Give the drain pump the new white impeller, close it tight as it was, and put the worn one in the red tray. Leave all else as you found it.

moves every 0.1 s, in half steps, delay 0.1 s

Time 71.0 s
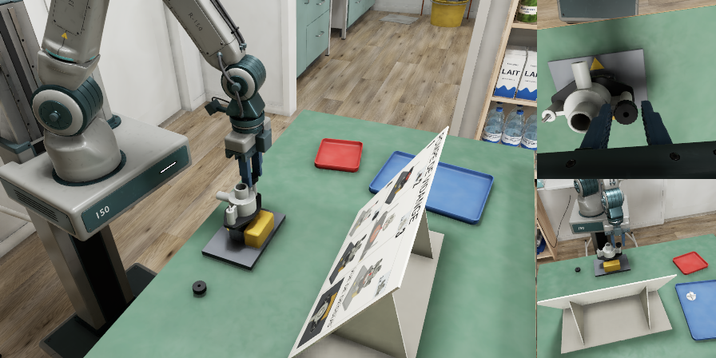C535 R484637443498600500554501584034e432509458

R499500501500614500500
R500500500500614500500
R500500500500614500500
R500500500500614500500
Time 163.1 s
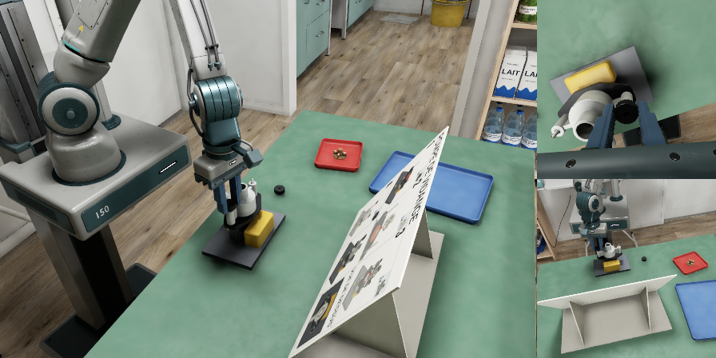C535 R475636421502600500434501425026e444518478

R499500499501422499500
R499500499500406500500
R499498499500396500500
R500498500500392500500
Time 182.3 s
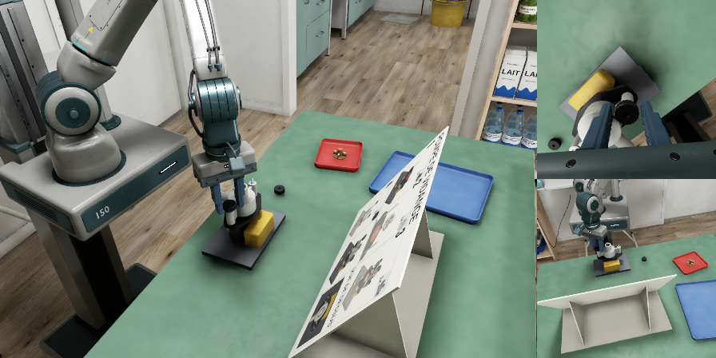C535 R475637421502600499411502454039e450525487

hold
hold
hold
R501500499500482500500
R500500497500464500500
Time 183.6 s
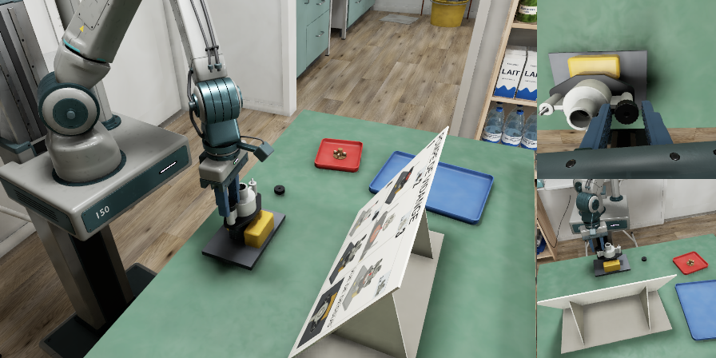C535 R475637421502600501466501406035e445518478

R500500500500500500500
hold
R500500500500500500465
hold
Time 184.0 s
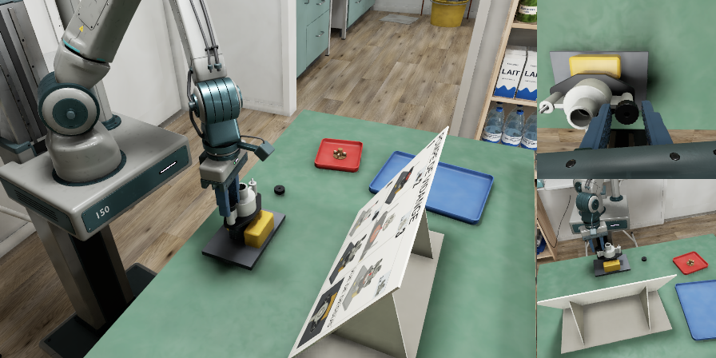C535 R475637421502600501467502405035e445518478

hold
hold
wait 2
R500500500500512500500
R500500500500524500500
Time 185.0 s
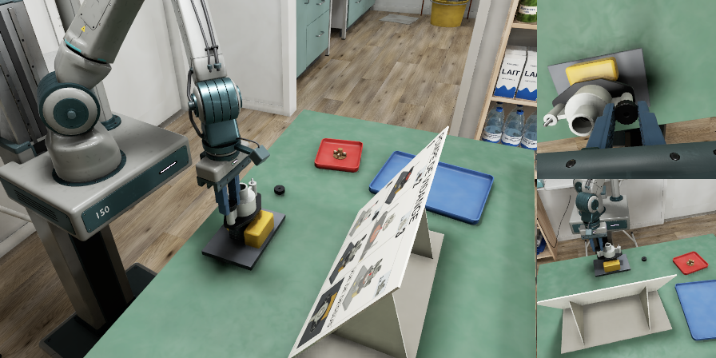C535 R475637421503600500449502414026e446519480

hold
R501500501500514500500e508510512
R503500500500528500500
R503500500500536500500
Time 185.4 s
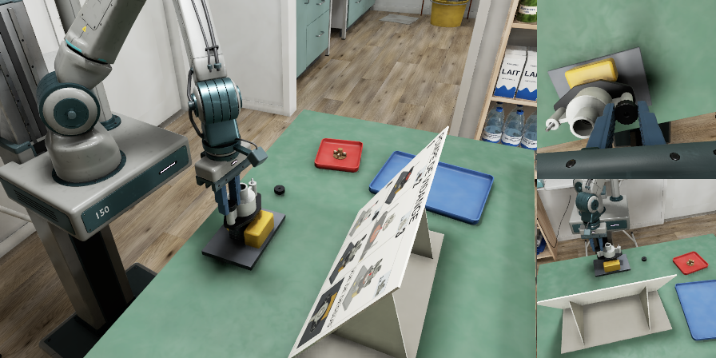C535 R475637421503600500442502418026e446520481

R503500500500534500500
R503500500500522500500
hold
hold
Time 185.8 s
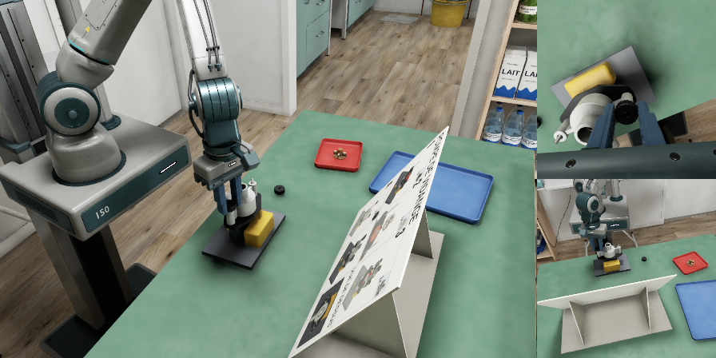C535 R475637421502600500429501430026e448522484

R501500501500516500500
R501500501500530500500
R500500503500536500500
R500500503500534500500
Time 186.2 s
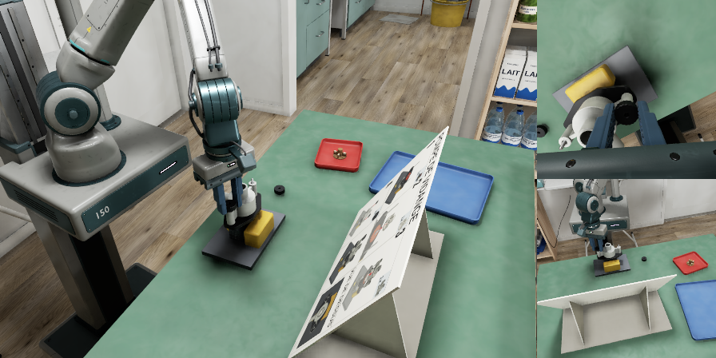C535 R475637421502600499422501437026e449523485

R500500503500522500500
hold
hold
R500500500500512500500e511514514
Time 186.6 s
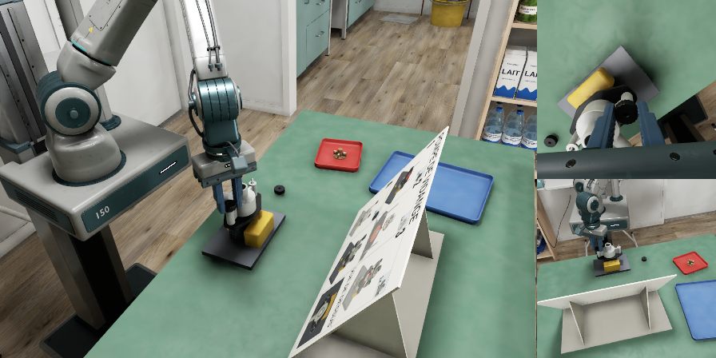C535 R475637421502600499414501449025e450525487

R500502500500522500500e520530527
R500500500500528500500e526540536
R500500500500528500500e526540533
R500500500500520500500
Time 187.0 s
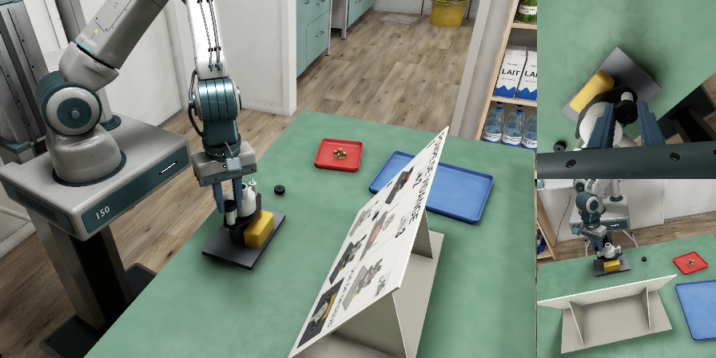C535 R475637421502600499408501462025e453529491

hold
hold
R500500500500502500515
R500500500500502500513
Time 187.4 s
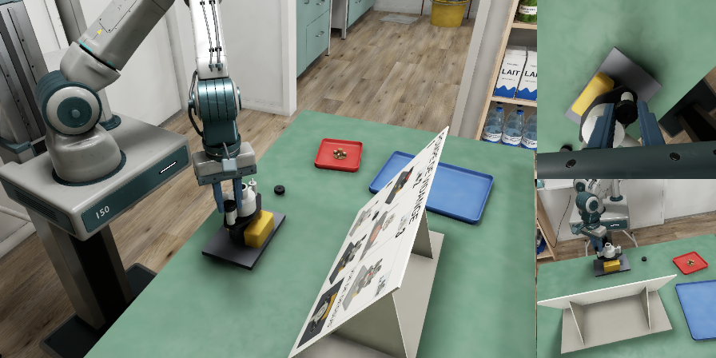C535 R475637420502600499406501467025e455532493

hold
hold
hold
hold
R499484501500494500504
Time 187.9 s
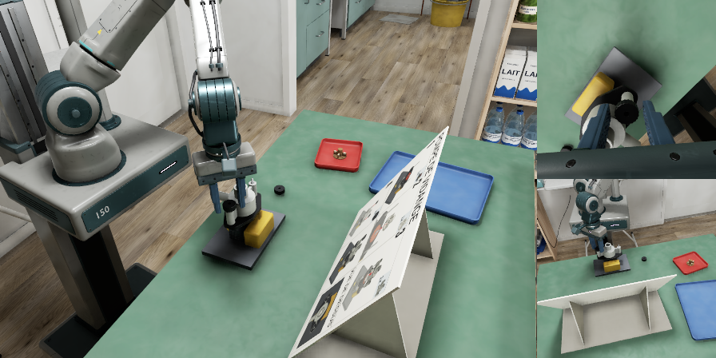C535 R475637421502600499405501467038e455532493

R499468501500486500500e483486508
R500452503500476500500e480490516
R503450503500470500500e482496525
R507456510500466500500e480490519
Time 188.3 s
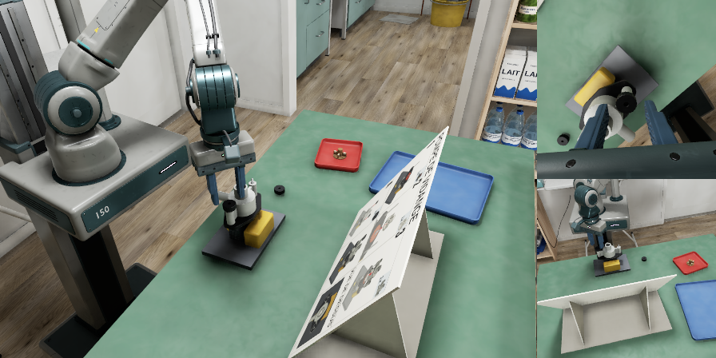C535 R475630421502600499410502456042e452530495

R509470516500462500500e476482509
R511482520500460500500e474480505
R512492524500460500500
R512496527500462500500
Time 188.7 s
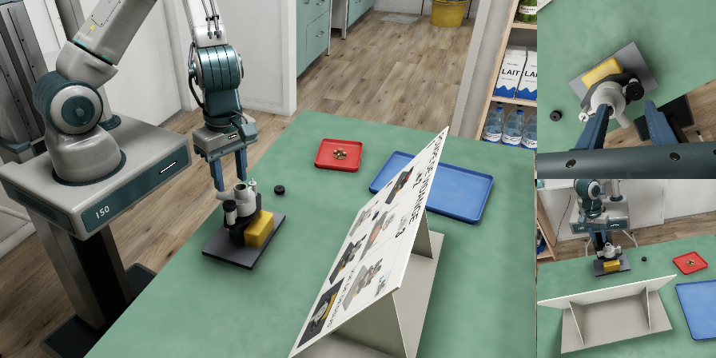C535 R477624425503600499425502434042e447527498

R512500527500462500500
R513500526500460500500
R513500526500460500500
R513498526500460500500
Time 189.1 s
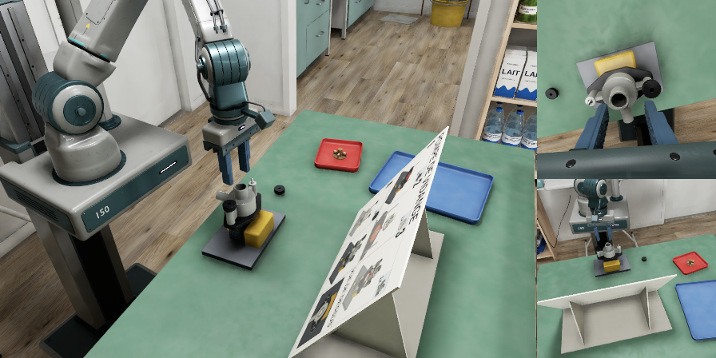C535 R480624430503600500447501415042e443524499

R513498526501462501500
R515498527501462501500
R515500527500460500500e479482489
R515500527501460499500e476480487
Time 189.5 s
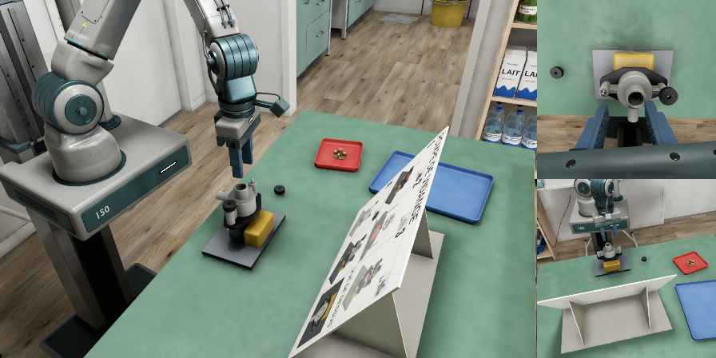C535 R482624436502600501472501404042e439522499

R515500527501462499500e482484490
R515500527500462500500
R513500529500460500500
R512502527500460500500
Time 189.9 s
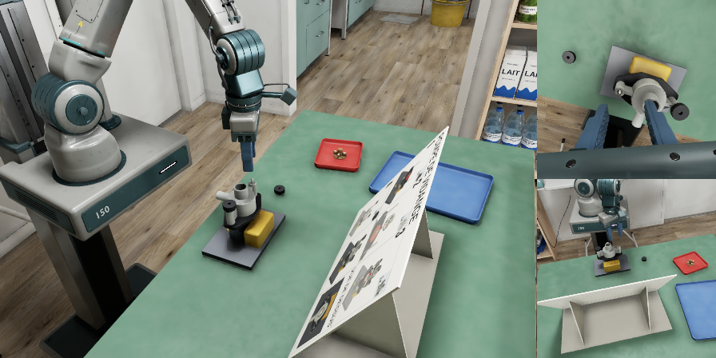C535 R485624442502600502500502400042e436518497

R512502524500462500500
R513502526500462500500
R513500526500460500500
R513500526500460500500
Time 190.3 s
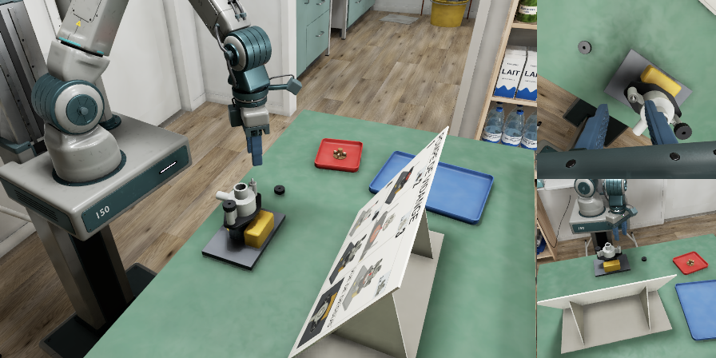C535 R488624448501600502528501404042e433517496

R515500525501460499500
R515500525500462500500
R515500525500462500500
R513500526500460500500
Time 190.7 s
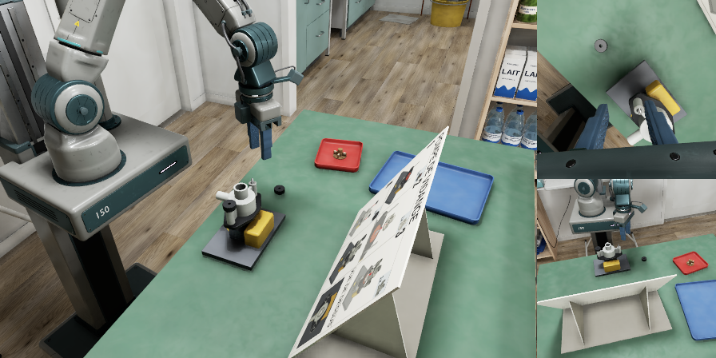C535 R490624453501600502554501416042e432515495

R513498526500460500500
R513498526500462500500
R515500527500462500500
R515502527501462499500
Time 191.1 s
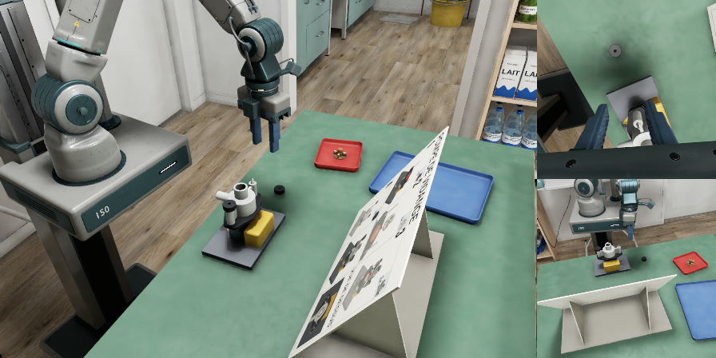C535 R493624458500600502575501434042e431515494

R515502527501460499500
R513502526500460500500
R512504524500460500500
R512508524500462500500
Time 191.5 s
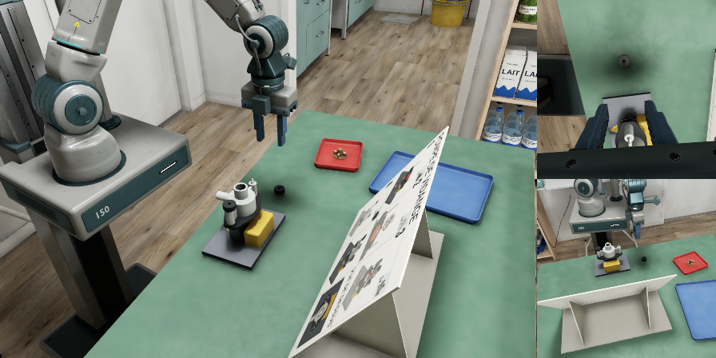C535 R496625464500600502591501458042e431514493

R512512522500462500500
R509520519500460500500e514510503
R507526513501460501500
R505534509500462500500
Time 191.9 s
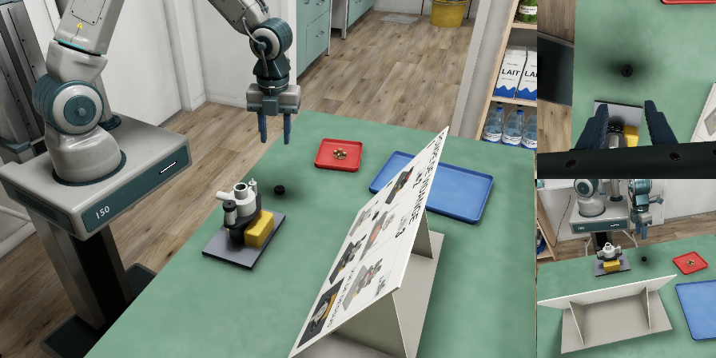C535 R498628468499600502599502486042e433515493

R505540506500462500500
R504546507500460500500
R503550509500460500500
R501548507500460500500
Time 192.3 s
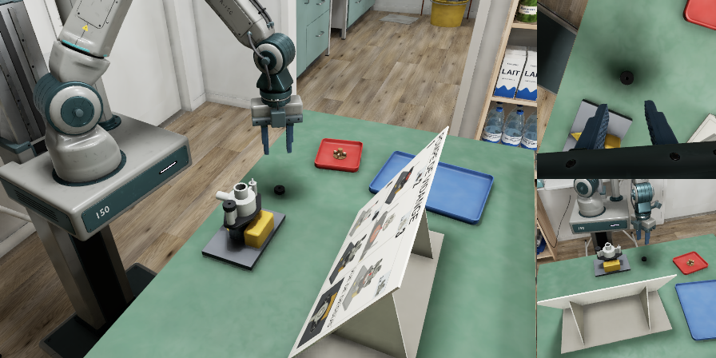C535 R499636469498600501599502514042e438518492

R501546504501462499500
R500546503501462499500
R500552503500462500500
R501562504500460500500
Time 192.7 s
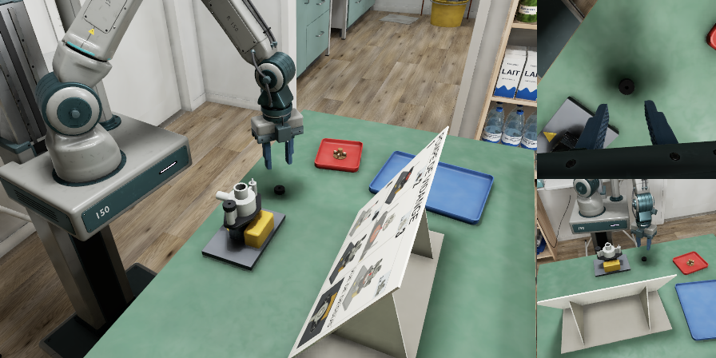C535 R499646470498600501591502541042e444521490

R501570504500462500500
R500570503500470500500
R497562503500478500500
R496546501500484500500
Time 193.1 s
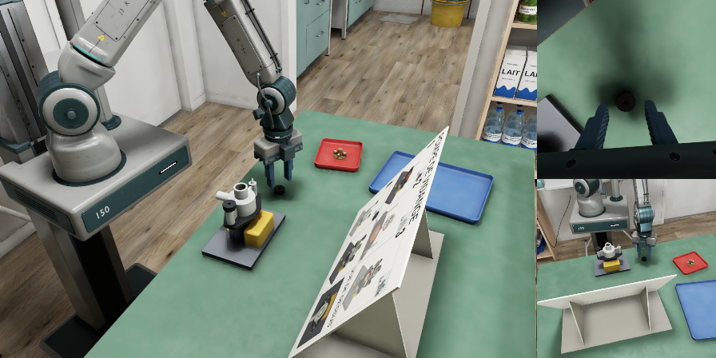C535 R499661471497600500579502562042e453528488

R497532500501490499500
R499516501501494499500
R500506500
hold
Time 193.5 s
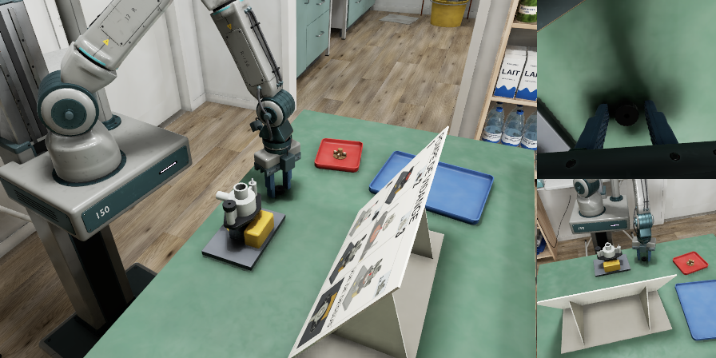C535 R499667471498600501574501567042e458531485

hold
R500498497
R502496496
hold
hold
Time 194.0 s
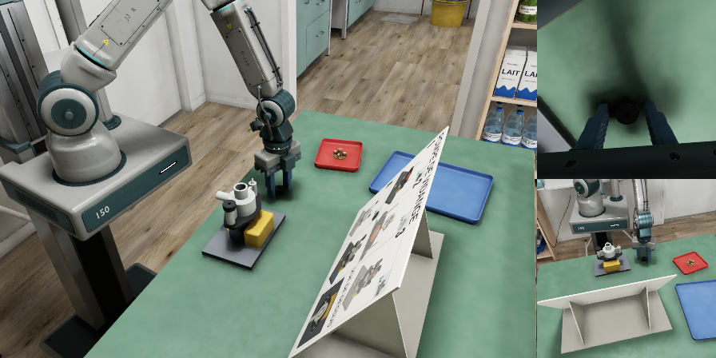C535 R499666470498600501574501567042e458531485

hold
R500500500500500500460
R500500500500500500460
R500500500500500500466
hold
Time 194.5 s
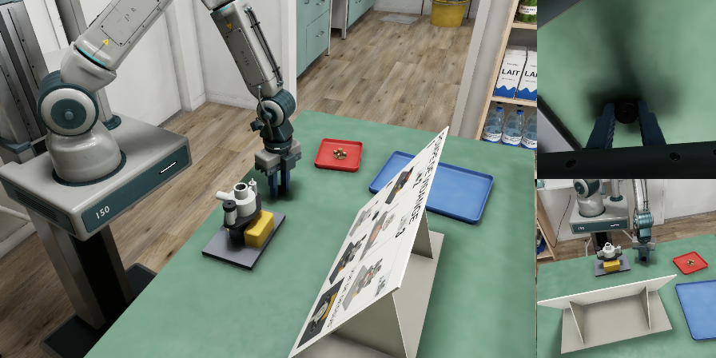C535 R499666470498600501574501567026e458531485

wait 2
R500482500500498500500
R501462499500494500500e478480509
R503442497500488500500
R504434496500482500500
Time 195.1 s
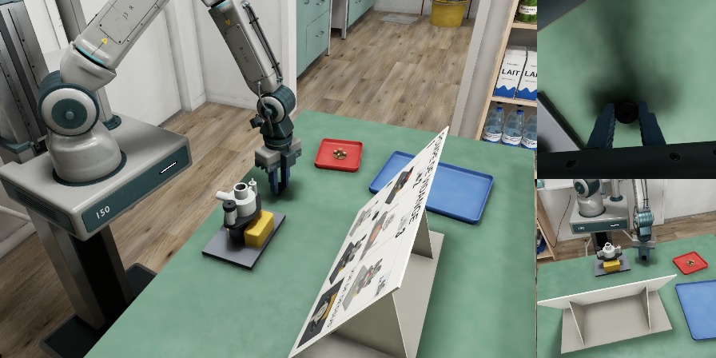C535 R499663470498600501573501568026e455529486

R500438494499474501500
R495446494499466501500
R496456496500460500500
R499464496500460500500
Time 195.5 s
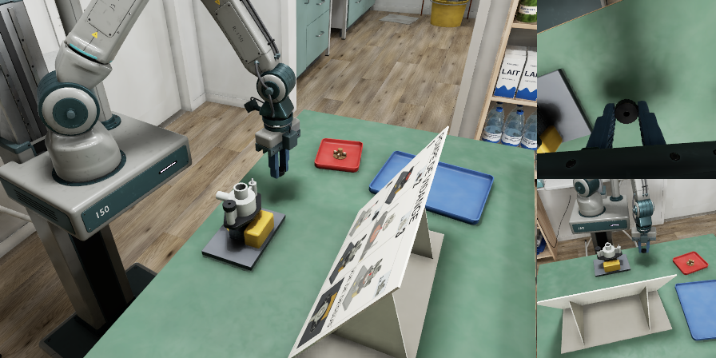C535 R499650469497600500560502580026e448522485

R500468497500460500500
R499470499500460500500
R497472497500460500500
R497474497500462500500
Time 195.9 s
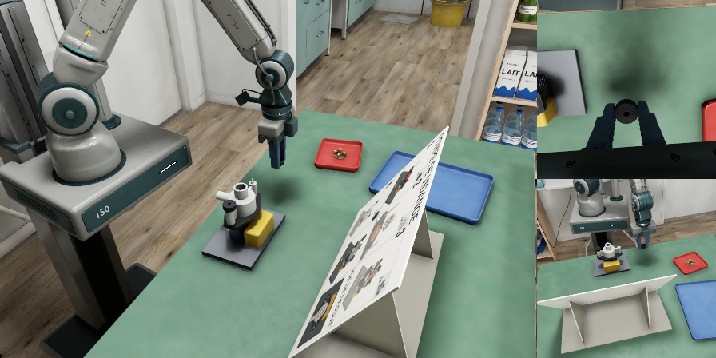C535 R499644468498600499537502593026e443517481

R499474499500462500500
R499474499500460500500
R497472497500460500500
R496472496499460501500
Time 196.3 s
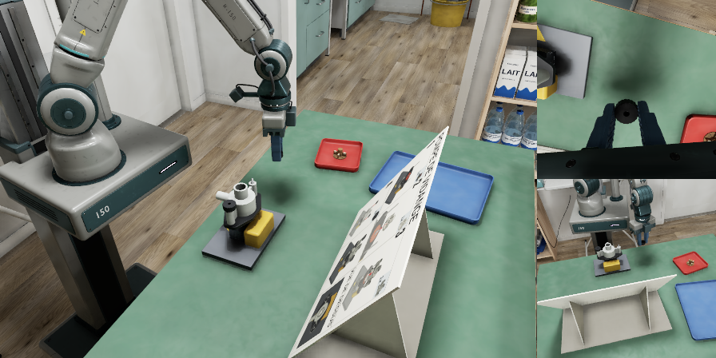C535 R499638468498600499506502600026e440514477

R496474496500462500500
R497476494500462500500
R495478489501460501500
R492480486501460501500
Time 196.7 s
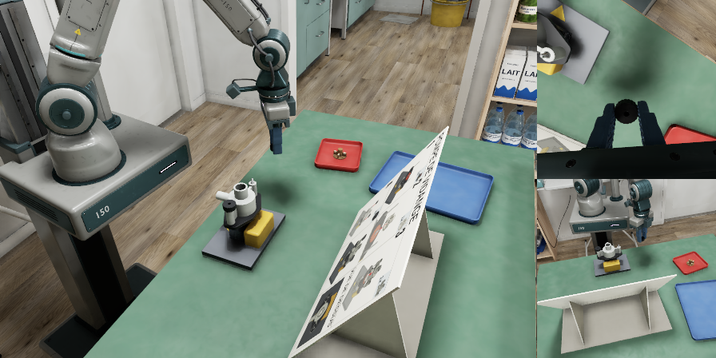C535 R498632467499600498479502598026e436512474

R488484478500460500500
R484490474500460500500
R480494467500462500500
R480494461500462500500e483492485
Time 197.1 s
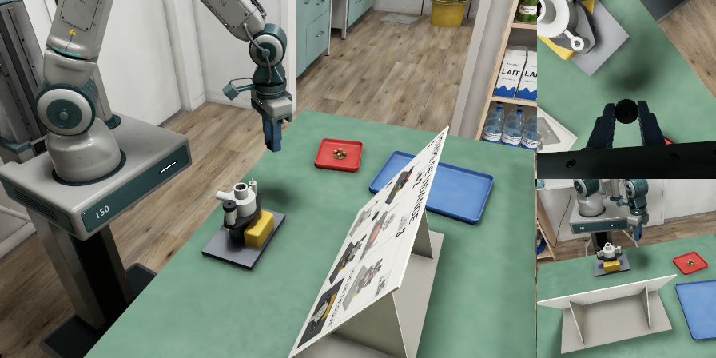C535 R496629463499600498451501587026e433510469

R477496458500460500500
R476498457500460500500
R476500454499460501500
R476502454500462500500
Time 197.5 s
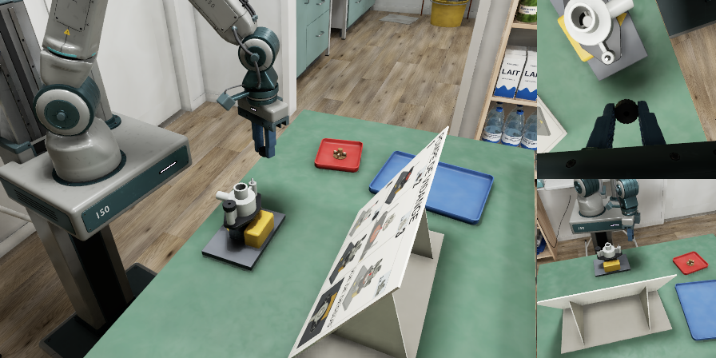C535 R492628455500600498429501570026e429508465

R477502458500462500500
R479502460500462500500
R484508468499464499500
R489518480500470500500
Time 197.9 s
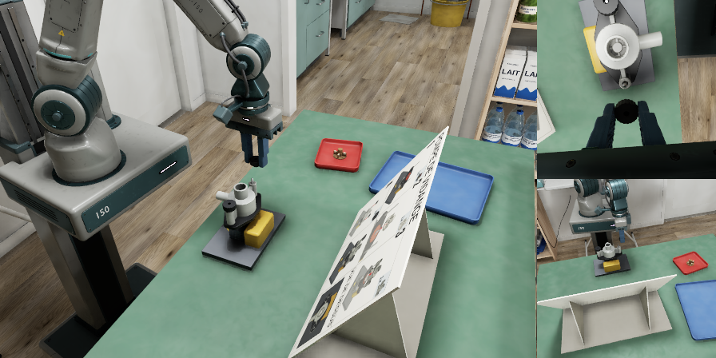C535 R488628447500600498414501551026e427507461

R493522490500478500500
R496522496500486500500
R497514500
R499506501500498500500
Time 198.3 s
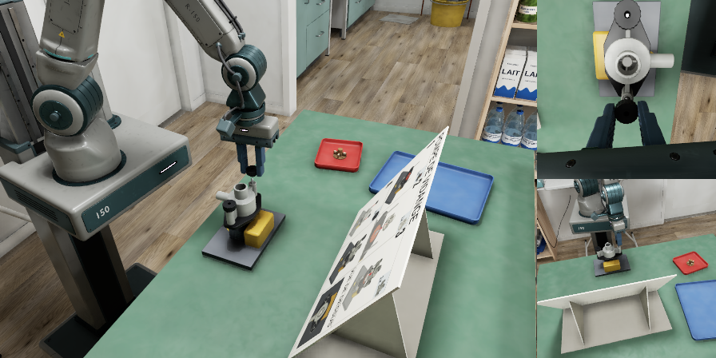C535 R486632443501600498405502532026e429508458

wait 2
R499500499
hold
R497500497
hold
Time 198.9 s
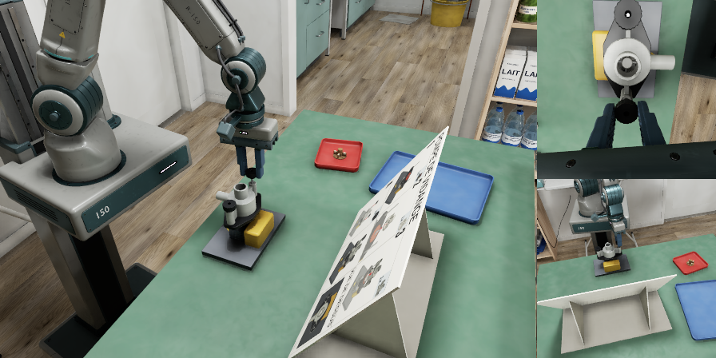C535 R486633443501600498405502531026e429508458

R499504499
R499506499
R499506499
R501504499
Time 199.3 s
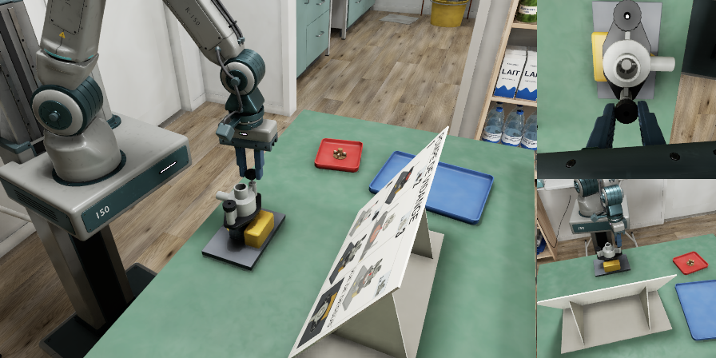C535 R485634443501600498405502531026e430508458

R500506500
R500506500
hold
hold
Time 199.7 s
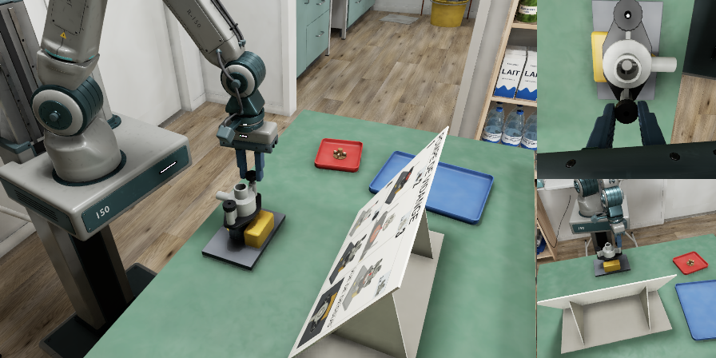C535 R485635443501600498405502531026e430508458

R501502499
R500504497
R499506499
R499506499
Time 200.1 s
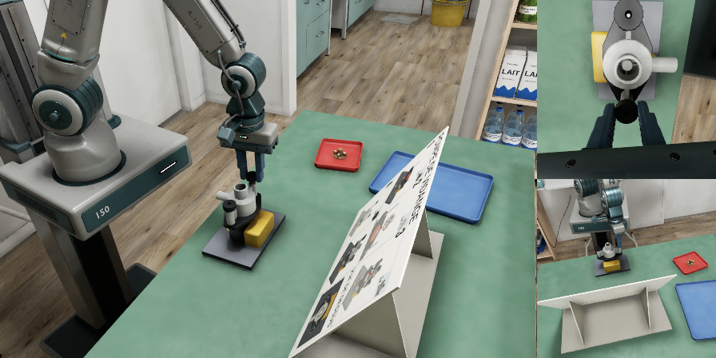C535 R486636442501600498405502531026e431509458

hold
R499502499
hold
hold
R499502499500520500500
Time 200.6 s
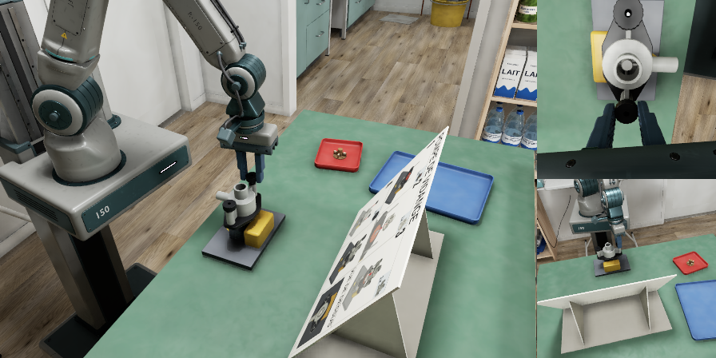C535 R486636443501600498405502531026e431509458

R500502497500542500500
R500502497499564501500
R500502497499582501500
R499502499500598500500
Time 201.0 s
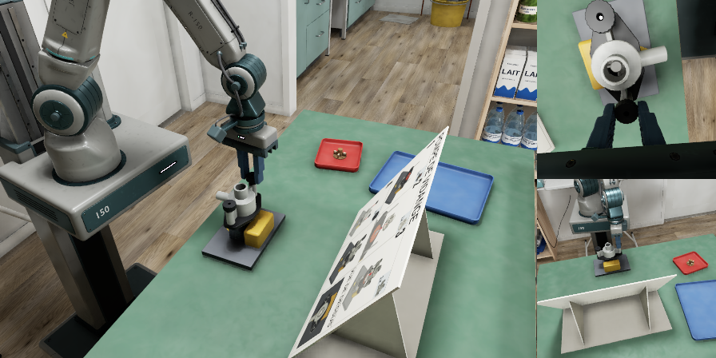C535 R485636443500600498420501560026e432509459

R499502499500608500500e508504531
R499502499499612501500
R499502499499612501500
R499502499500612500500
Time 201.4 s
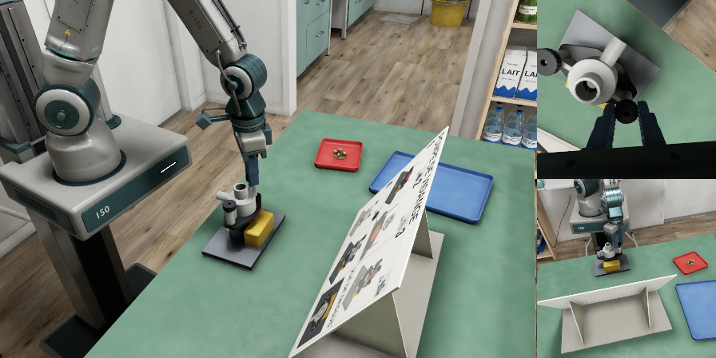C535 R485636442499600498474502597026e433510465

R499504499500614500500
R500504500500614500500
R500504500500612500500e513510537
R500504500500612500500
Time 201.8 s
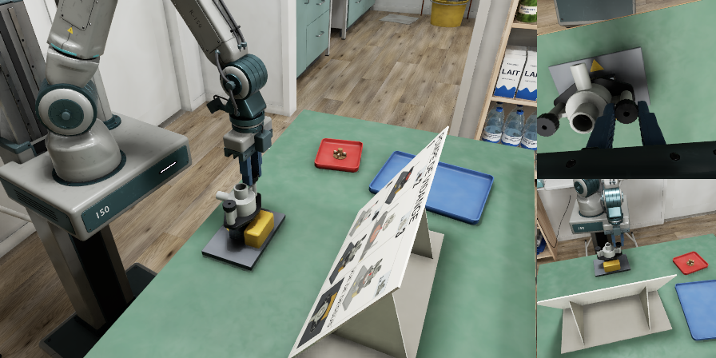C535 R484636443498600500559502580026e434511470

R500504500500612500500
R500504500500612500500
R500504500500614500500
R500504500500614500500e514520544
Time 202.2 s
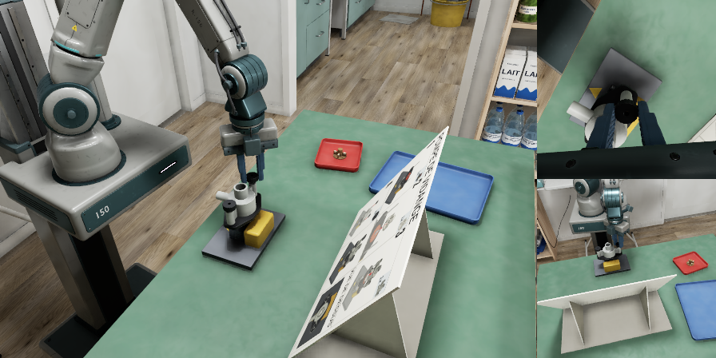C535 R484636443498600502599502514026e436513478

R500504500500612500500
R500502500500612500500
R500504500500612500500
R501504501500614500500e520530553
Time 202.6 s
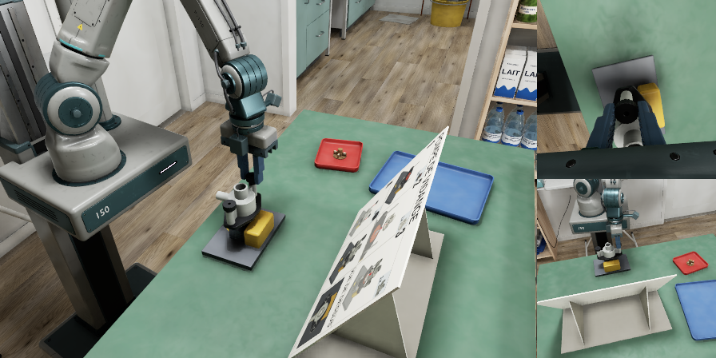C535 R485636444500600503579502439026e439516486

R501504501500614500500
R501504501500612500500
R501504501500610500500
R501502501500598500500
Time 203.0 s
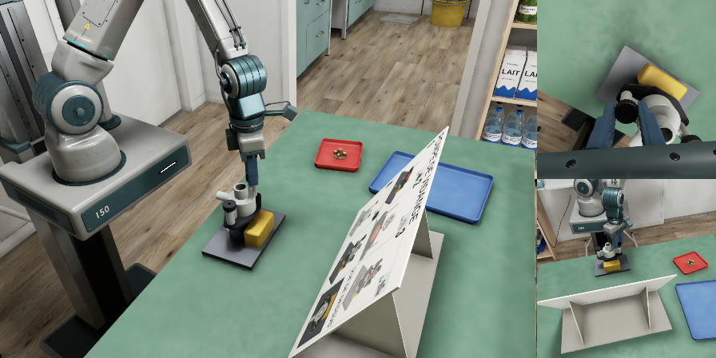C535 R485636444502600502511502401026e442522496

R501502501500584500500e514536541
R501502501500562500500
R501502501500542500500
R501502501500522500500
